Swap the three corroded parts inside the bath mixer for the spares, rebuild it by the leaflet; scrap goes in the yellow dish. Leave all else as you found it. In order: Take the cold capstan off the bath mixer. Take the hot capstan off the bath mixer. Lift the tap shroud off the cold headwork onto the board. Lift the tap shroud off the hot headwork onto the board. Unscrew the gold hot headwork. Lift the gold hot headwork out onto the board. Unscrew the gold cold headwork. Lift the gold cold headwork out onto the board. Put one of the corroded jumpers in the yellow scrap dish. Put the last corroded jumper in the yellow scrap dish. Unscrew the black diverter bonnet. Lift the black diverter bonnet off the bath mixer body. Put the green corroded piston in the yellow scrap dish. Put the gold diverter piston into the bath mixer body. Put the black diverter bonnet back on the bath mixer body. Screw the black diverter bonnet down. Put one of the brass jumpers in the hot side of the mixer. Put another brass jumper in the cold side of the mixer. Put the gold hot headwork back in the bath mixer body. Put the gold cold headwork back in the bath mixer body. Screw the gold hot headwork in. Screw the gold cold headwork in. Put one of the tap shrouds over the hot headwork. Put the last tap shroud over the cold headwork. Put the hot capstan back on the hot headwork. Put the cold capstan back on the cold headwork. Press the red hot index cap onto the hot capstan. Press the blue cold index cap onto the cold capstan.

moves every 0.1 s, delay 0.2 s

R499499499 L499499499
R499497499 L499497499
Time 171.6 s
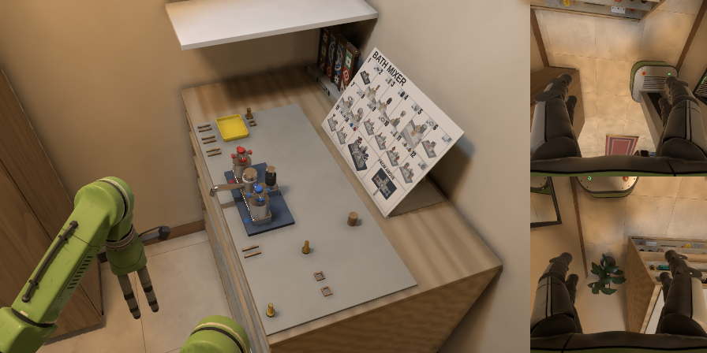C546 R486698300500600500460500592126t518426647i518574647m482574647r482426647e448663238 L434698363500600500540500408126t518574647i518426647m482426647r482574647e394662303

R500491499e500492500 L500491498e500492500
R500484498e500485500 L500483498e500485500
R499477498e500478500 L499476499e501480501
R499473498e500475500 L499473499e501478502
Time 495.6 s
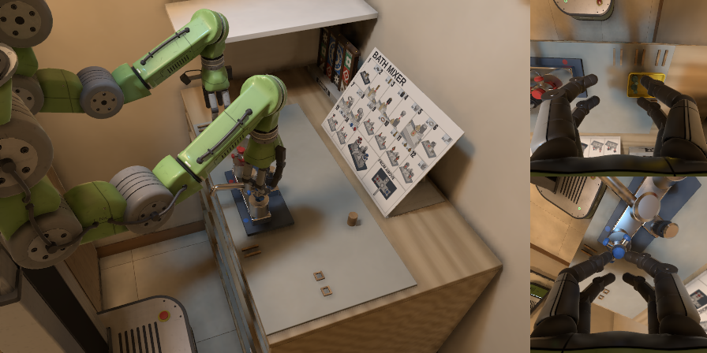C546 R501683420500600500557500582013t519486646i518514647m482512646r482488646e444644373 L467683492500600500468500595059t518538647i518463646m482463647r482538646e403641453

R499499498t500504500i500495500m500496500r500505500
R498498497t500504500i500495500m500495500r500505500
Rt500504500i500494500m500495500r500504500
Rt500504500r500503500
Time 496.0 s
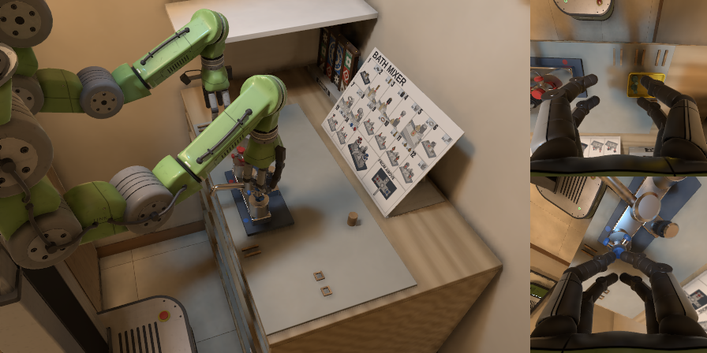C546 R501683419500600500557500582002t519491646i518509647m482508647r482493647e444643372 L467683492500600500468500595059t518538647i518463646m482463647r482538646e403641453

R499500499i500498499m500498499r500502499
Rt500511495i500483491m500482491r500518491
R499501499t500524486i500465477m500465477r500536477
R499503499t500533475i500454459m500453459r500547459
R499506499t500534474i500454458m500453457r500547457
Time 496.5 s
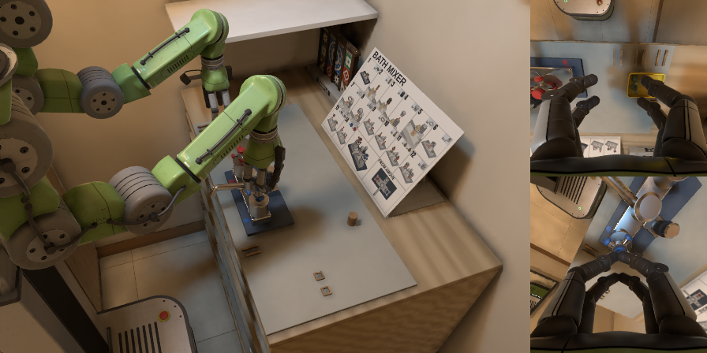C546 R501683419500600499557500582000t519494646i518505646m482505646r482495646e444644372 L467683492500600500468500595059t518538647i518463646m482463647r482538646e403641453

R499508499t500533475m500453458
R499510499r500546458
R499512499i500454459
R499514498
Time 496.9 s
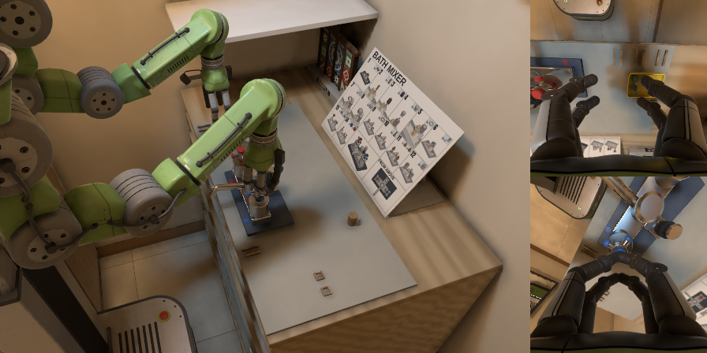C546 R500685420500600500557500582000t519495645i518504645m482504646r482495646e444645372 L467683492500600500468500595059t518538647i518463646m482463647r482538646e403641453

R500515497
R500513498m500454458
hold
Ri500455460
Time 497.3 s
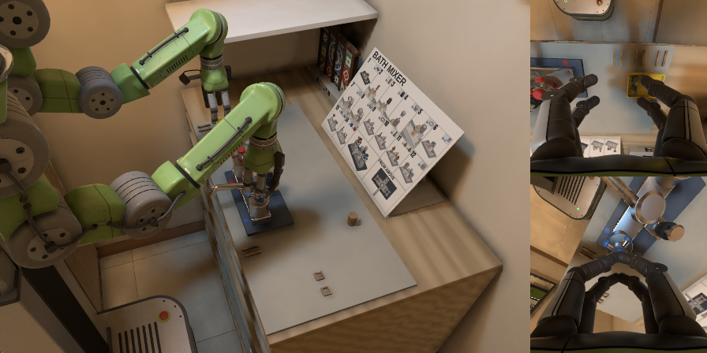C546 R500687420500600501557499582000t519495645i518504645m482504646r482495646e444646372 L466683491500600500468500595059t518538647i518463646m482463647r482538646e403641454

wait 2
R499508497
R499502497t500532477i500456461m500454459r500546459
R500492496499499500500t500519487i500469477m500468475r500532475e498502499 Le499495499
R500481493499496499500t500491499i500504497m500503496r500498496
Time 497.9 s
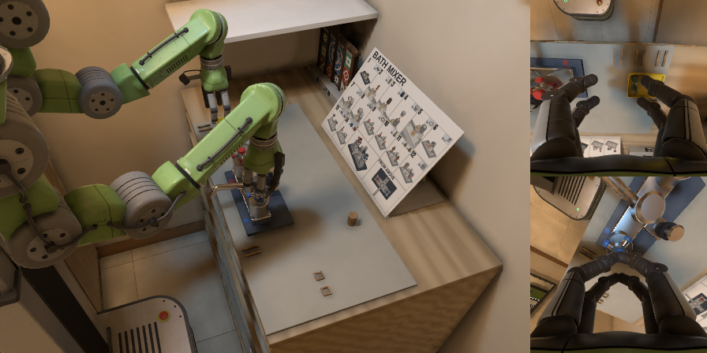C546 R500687420500600501557500582000t519495645i518504645m482504646r482495646e444646372 L467683492500600500467500595059t518538647i518463646m482463647r482538646e403642454

R501475485500489499500t500472502i500531502m500530501r500470501
R500480474500480500500t500469502i500534502m500533501r500467501
R501490463500471500500
R503499454500465500500m500513500r500487500
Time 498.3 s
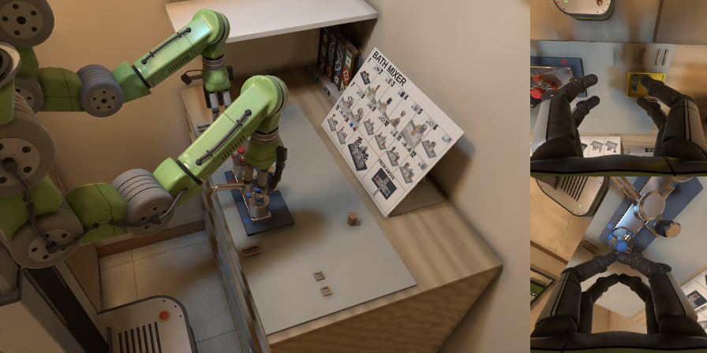C546 R501680416500600500547500588023t519478646i518517646m482518646r482482646e443642369 L467683492499600500468500595059t518538647i518463646m482463647r482538646e403640453

R503505451499462500500i500505500
R503507451499463500500
R502508458499469500500
R501508468499477500500
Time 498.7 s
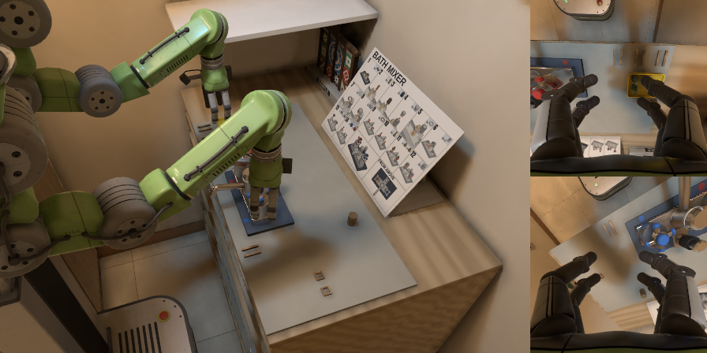C546 R502679396500600501497499600059t519462646i518537647m482537646r482463646e437641360 L467683491500600500468500595059t518538647i518463646m482463647r482538646e403640453

R500507481499486500500
R499504491499494500500
R499502496
R499500499500500500500
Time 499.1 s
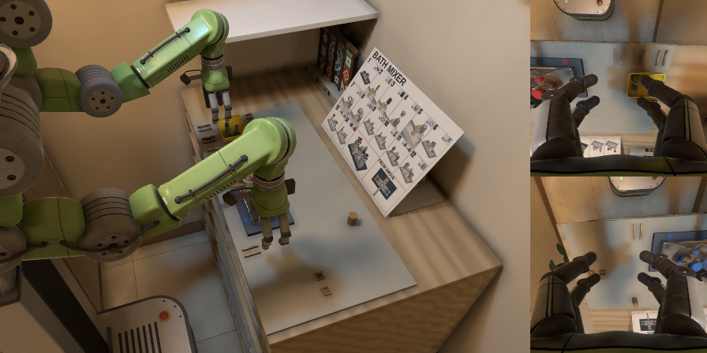C546 R503683385500600500468500595060t519462646i518538647m482537646r482463646e434641356 L467683491500600500468500595059t518538647i518463646m482463647r482538646e403640453

hold
hold
R491498496 L499497499
R481498493
R468499489
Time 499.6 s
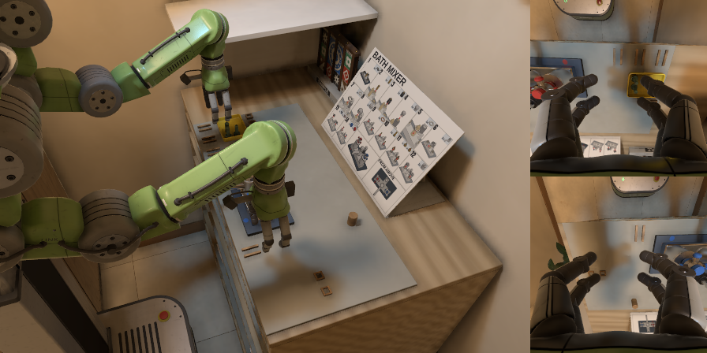C546 R502683384500600500468500595060t519462646i518538647m482537646r482463646e433641356 L467683492500600500467500595059t518538647i518463646m482463647r482538646e403640453

R458499486
R454500484
R455500485
R466500488
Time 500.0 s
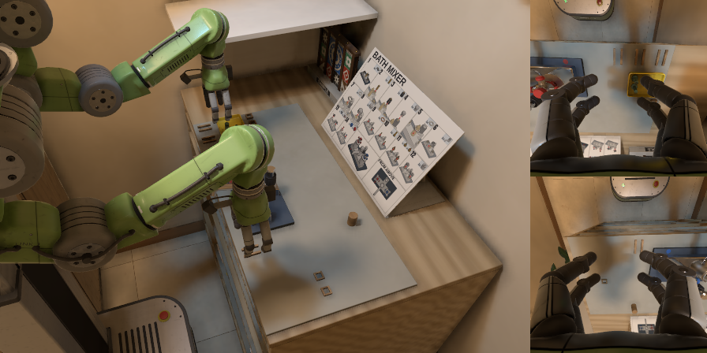C546 R489682380501600500468500595060t519462646i518538647m482537646r482463646e418642349 L467683491500600500468500595059t518538647i518463646m482463647r482538646e403640453

R478501492
R490501496
hold
R499500500
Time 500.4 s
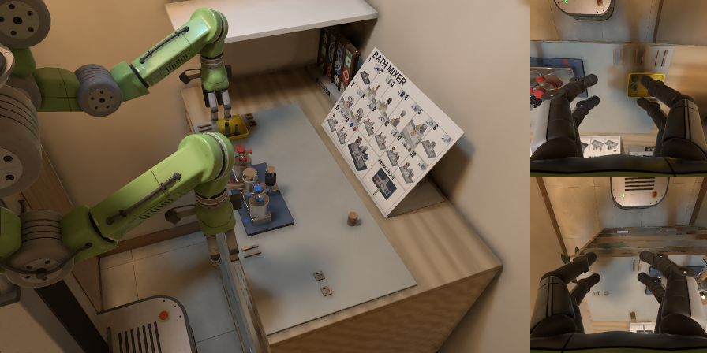C546 R476682375501600500468500595060t519462646i518538647m482537646r482463646e408642345 L467682491500600500468500595059t518538647i518463646m482463647r482538646e403640453

hold
hold
hold
hold
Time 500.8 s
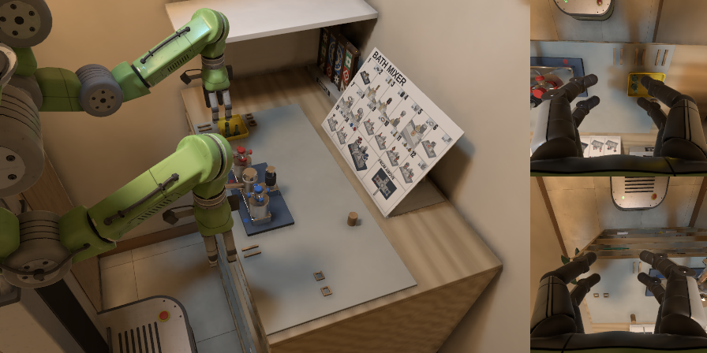C546 R476682375500600500468500595060t519462646i518538647m482537646r482463646e408642345 L467683491500600500468500595059t518538647i518463646m482463647r482538646e403640453

hold
hold
hold
hold
